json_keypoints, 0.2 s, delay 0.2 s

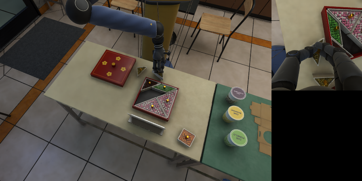R 537 -38 874, 41 18 -90, 79 -57 24, 0, tips 0 -9 175, 15 3 175, -15 20 179. Base. Camera 1228 -213 1817, -48 -1 -88, -1 100 0
{"arm": {"points": [488.2, -59.9, 981.8, 529.1, -32.6, 871.9, 544.9, -44.0, 876.8], "thumb": [0.0, -9.0, 175.3], "index": [15.2, 3.3, 175.0], "middle": [-15.2, 19.8, 178.5]}, "base": [0.0, 0.0, 0.000]}

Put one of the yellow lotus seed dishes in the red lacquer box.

{"arm": {"points": [486.2, -57.8, 1006.8, 528.4, -32.9, 896.8, 544.1, -44.1, 902.1], "thumb": [0.0, 6.1, 168.3], "index": [15.2, -3.4, 172.0], "middle": [-15.2, 1.8, 171.5]}}
